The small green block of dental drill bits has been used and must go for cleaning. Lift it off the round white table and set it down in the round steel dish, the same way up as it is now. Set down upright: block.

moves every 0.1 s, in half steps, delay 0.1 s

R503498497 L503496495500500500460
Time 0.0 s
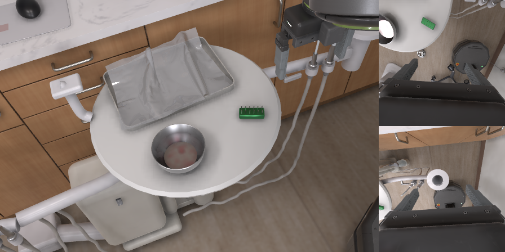C554 R608630468500600500594500533110e661597422 L544631368500600500594500534110e532539306

L497502497500494500460
L488512503500486500460
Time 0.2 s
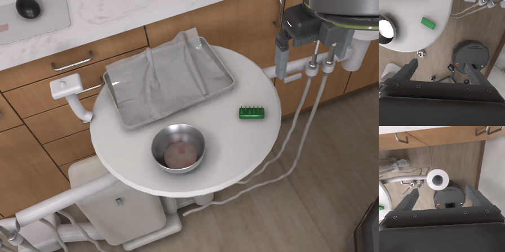C554 R608630468500600500594500533110e661597422 L544631368500600500594500534110e532539306

L480524509500476500460
L474534513500468502461
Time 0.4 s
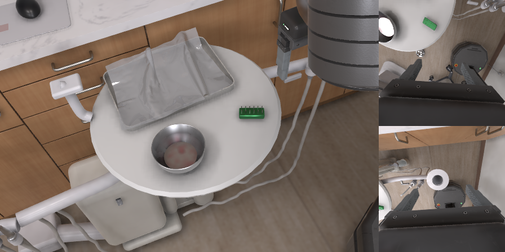C554 R608630468500600500594500533110e661597422 L543632369500600500592500538091e532550302

L473538517500464502500
L472538521500462500500
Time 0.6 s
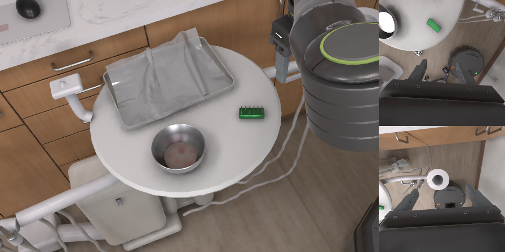C554 R608630468500600500594500533110e661597422 L539637371500600500585500552060e533565299

L472538519500462500500
L471538517500464502500
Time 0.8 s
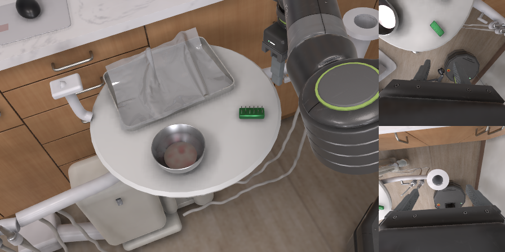C554 R608630468500600500594500533110e661597422 L536642374501600500577499564052e535578300

L473538515500464502500
L474540513500462502500
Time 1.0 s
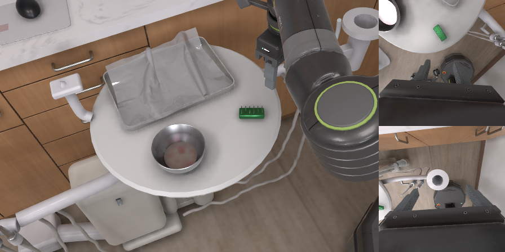C554 R608630469500600500594500533110e661597422 L532646376500600500567500574052e537587302

L475542515500462502500
L475542516500464500500
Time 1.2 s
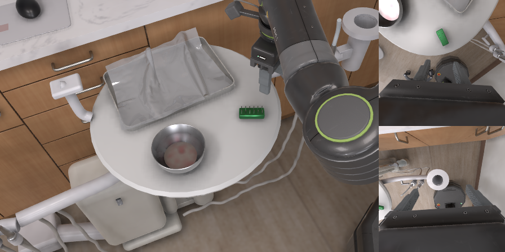C554 R608630468500600500594500533110e661597422 L529651377500600500555500583052e540593304

L477544516500464500500
L481544513500464502500
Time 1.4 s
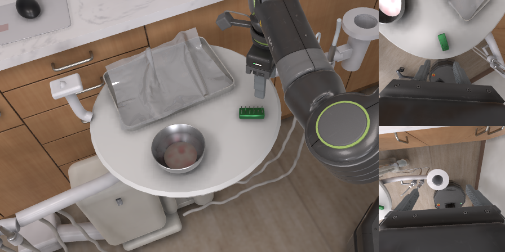C554 R608630468500600500594500533110e661597422 L526656380501600500543500590052e542600307

L482546511500464502500
L482550509500464502500
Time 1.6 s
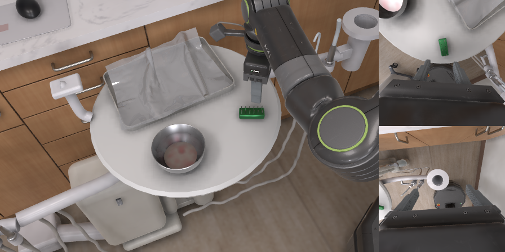C554 R608630468500600500594500533110e661597422 L524662381500600500530500595052e544605310

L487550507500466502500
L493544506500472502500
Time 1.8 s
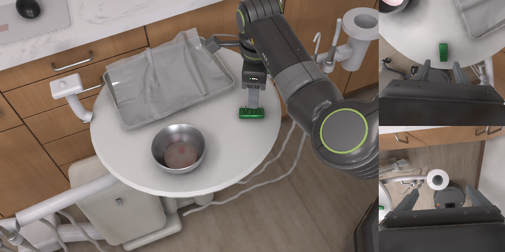C554 R608630468500600500594500533110e661597422 L522668382500600500517500599052e546609313

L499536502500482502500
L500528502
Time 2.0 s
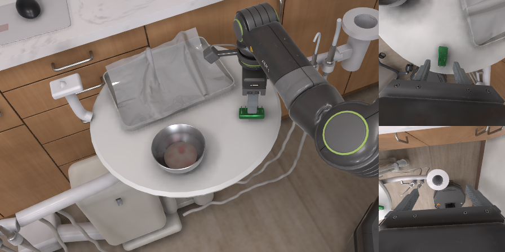C554 R608630468500600500594500533110e661597422 L521672383500600500509500600052e549613315

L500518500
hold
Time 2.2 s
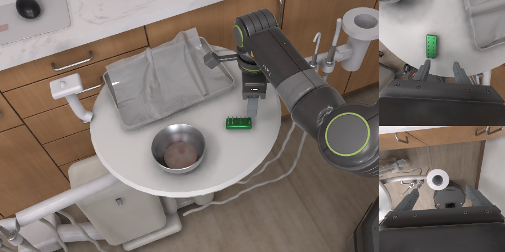C554 R608630468500600500594500533110e661597422 L521676383500600500506500600052e550615316

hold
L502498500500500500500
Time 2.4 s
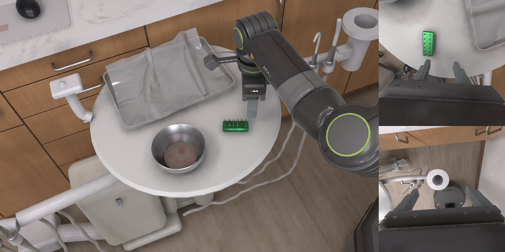C554 R608630468500600500594500533110e661597422 L521676383500600500506500600052e551615316

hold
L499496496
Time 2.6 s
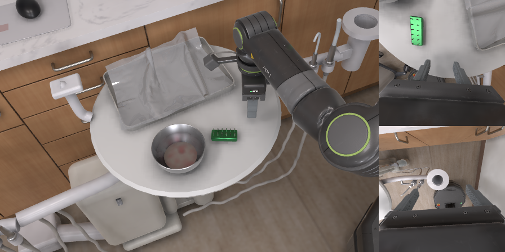C554 R608630468500600500594500533110e661597422 L521676383500600500506500600052e551615316

L485494483500502500500
L474496469
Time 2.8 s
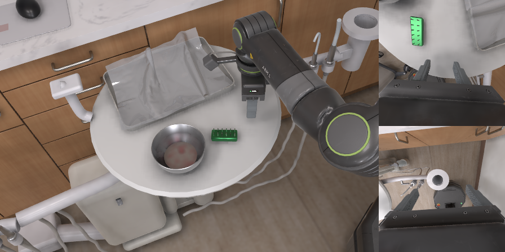C554 R608630468500600500594500533110e661597422 L520676383500600500506500600052e551615316

L468498465500502500500
L466498463
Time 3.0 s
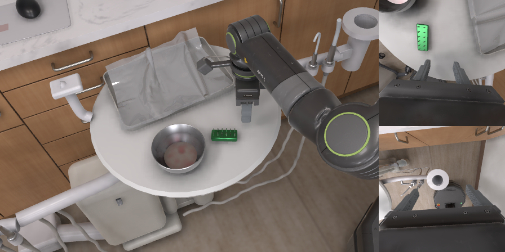C554 R608630468500600500594500533110e661597422 L516676379500600500507500600052e549613314

L466498463500502500500
L469500467
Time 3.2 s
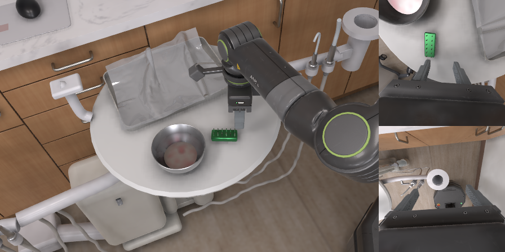C554 R608630468500600500594500533110e661597422 L512676375500600500508500600052e547610312

L480516476
L493532487
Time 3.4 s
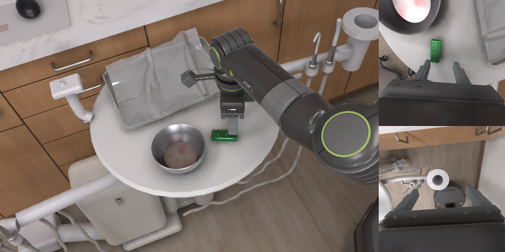C554 R608630468500600500594500533110e661597422 L509677372500600500508500600052e546607310

L501532496
L503524497500502500500
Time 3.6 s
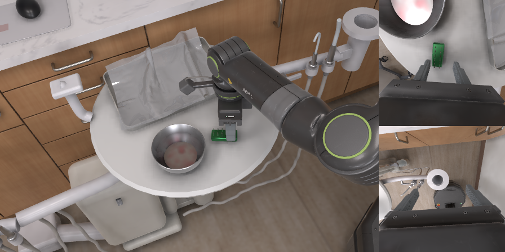C554 R608630468500600500594500533110e661597422 L508681371500600500508500600052e547609311

hold
hold
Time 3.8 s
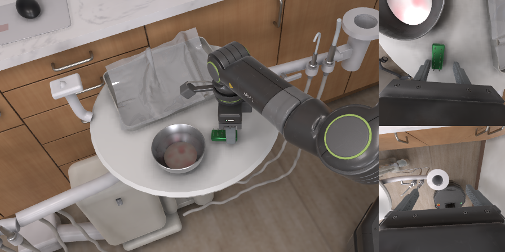C554 R608630468500600500594500533110e661597422 L508684371501600500509500600052e548611312

L502498500500500502463
hold
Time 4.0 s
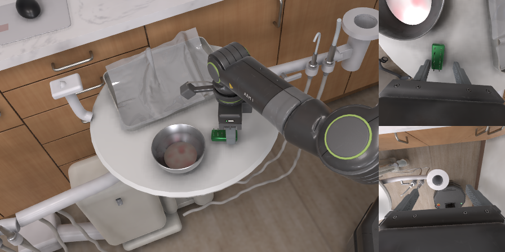C554 R608630468500600500594500533110e661597422 L508684371500600500509500600052e548611312

hold
hold
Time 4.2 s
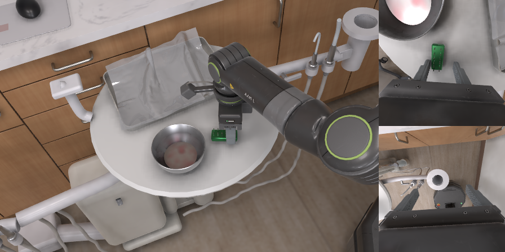C554 R608630468500600500594500533110e661597422 L508684371500600500509500600052e548611312

hold
hold
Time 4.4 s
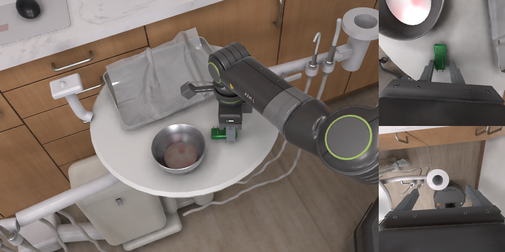C554 R608630468500600500594500533110e661597422 L508684371500600500509500600028e548611312

hold
hold
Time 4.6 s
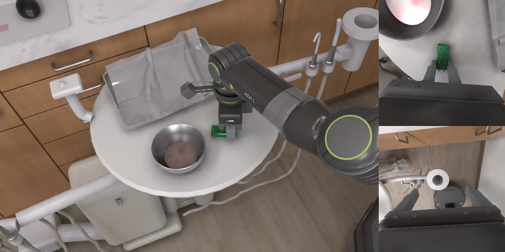C554 R608630468500600500594500533110e661597422 L508684371500600500509500600025e548611312

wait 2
L503496497
L503494497
hold
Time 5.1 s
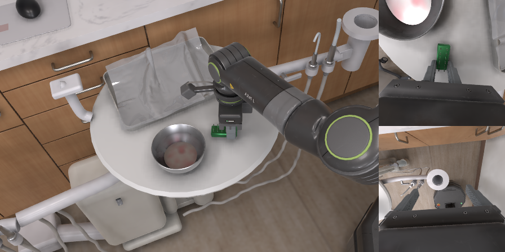C554 R608630468500600500594500533110e661597422 L508684371500600500509500600025e548611311

hold
L503492497
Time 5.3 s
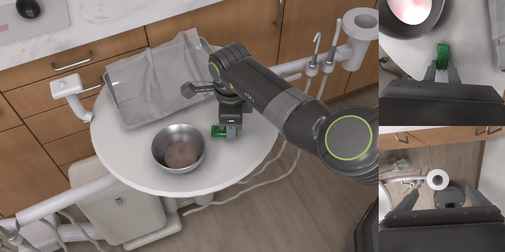C554 R608630468500600500594500533110e661597422 L508683371500600500509500600025e548611311

L503472497
L499448494
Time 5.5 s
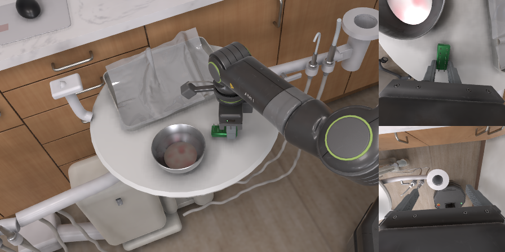C554 R608630468500600500594500533110e661597422 L508683370500600500509500600025e548611311

L482430486
L463428474
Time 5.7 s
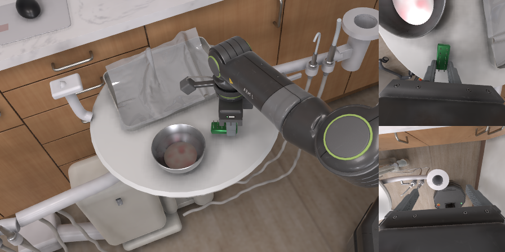C554 R608630468500600500594500533110e661597422 L508678370500600500509500600025e546607309

L437450464
L419478456
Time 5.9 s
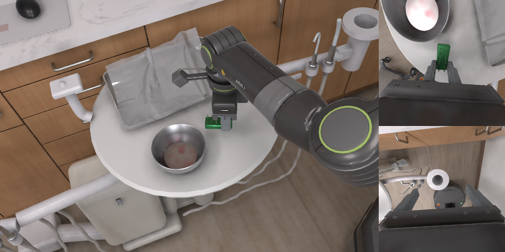C554 R608630468500600500594500533110e661597422 L504670368500600500509500600025e542600306

L421496458
L433502463500498502500
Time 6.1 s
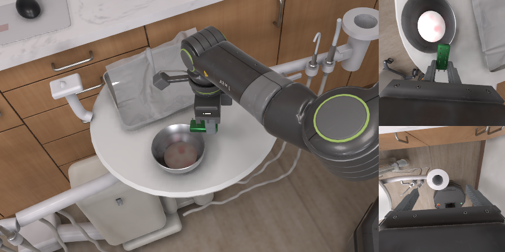C554 R608630468500600500594500533110e661597422 L495667363500600500509500600025e539595307

L452502473
L471500483
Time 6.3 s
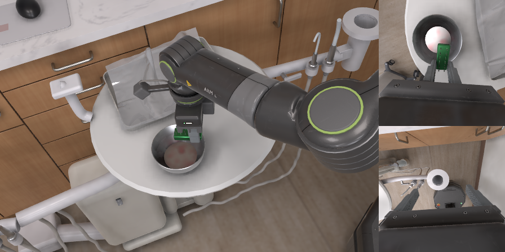C554 R608630468500600500594500533110e661597422 L487668359501600500508500600025e538594309

L489498490
hold
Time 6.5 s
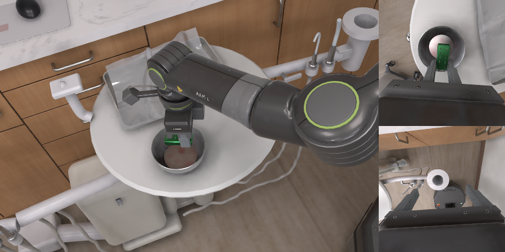C554 R608630468500600500594500533110e661597422 L483668357500600500508500600025e538594311

hold
hold
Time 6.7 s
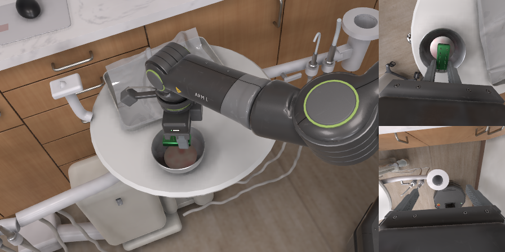C554 R608630468500600500594500533110e661598422 L482668357500600500508500600025e538594311

hold
hold
L504498499
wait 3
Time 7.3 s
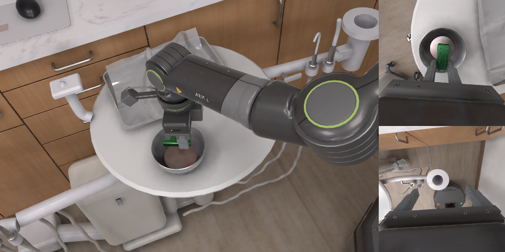C554 R608630468500600500594500533110e661597422 L483669357500600500508500600025e538595311

L500518500
L498542500
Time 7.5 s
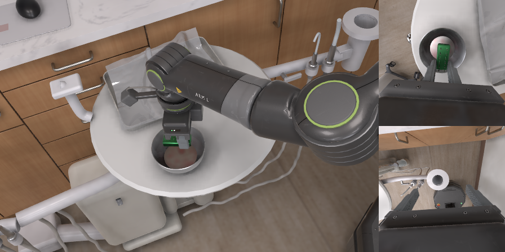C554 R608630468500600500594500533110e661597422 L482669357500600500508500600025e538595311

L500556500500502500500
L501556496
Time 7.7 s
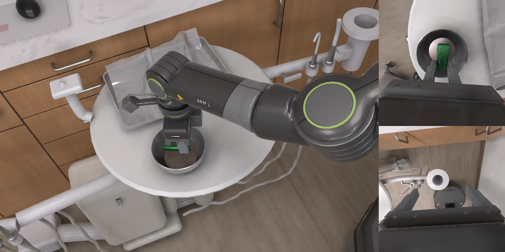C554 R608630468500600500594500533110e661597422 L482675357500600500508500600025e539598314

L503540495
L504520499
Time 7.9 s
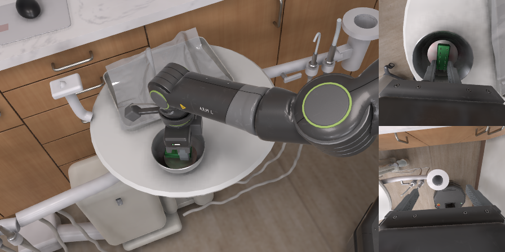C554 R608631468500600500594500533110e661597422 L482682357501600500509500600025e540602318

L504506499
hold
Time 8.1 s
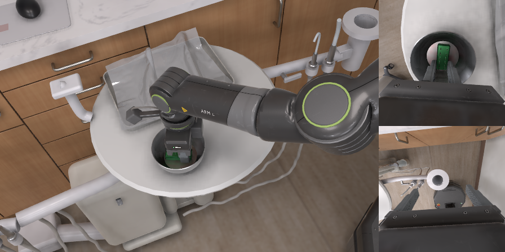C554 R608630468500600500594500533110e661597422 L482683357500600500509500600025e541603319

hold
hold
L502498500
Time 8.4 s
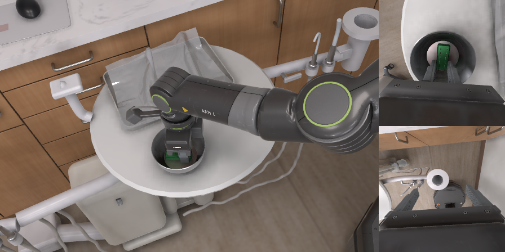C554 R608630468500600500594500533110e661597422 L482683357500600500509500600025e541603320

hold
hold
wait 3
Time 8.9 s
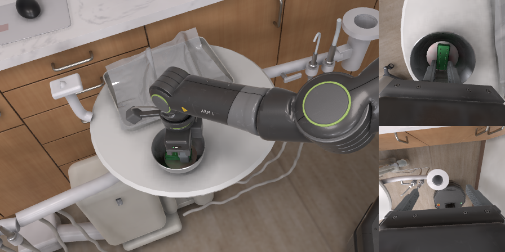C554 R608630468500600500594500533110e661597422 L482683357500600500509500600025e541603320

hold
L504496499
L504496499500500500515
L504498499500500500513
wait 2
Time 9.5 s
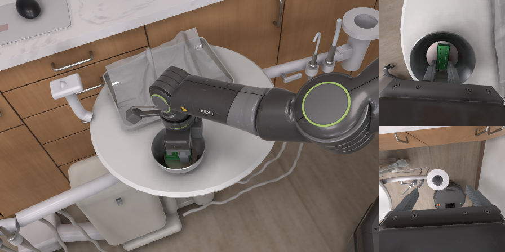C554 R608630468500600500594500533110e661597422 L482683357500600500509500600030e541603320

hold
L502478500
